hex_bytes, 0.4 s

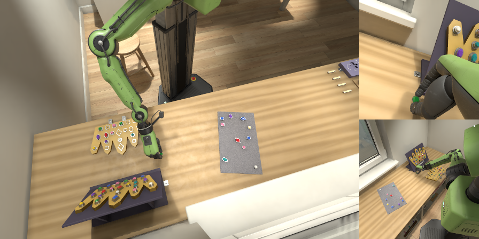R -89 827 204, 27 95 -13, 7 -16 -99, 4, tips 15 34 124, 15 61 125, 6 44 67, -10 42 60. Base. Camera 882, 0 91 42, 100 0 0

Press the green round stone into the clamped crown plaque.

4AD87270E8A57D18B2FFF80B82A7F78047E07F280280B7DB80080E7E3800800800
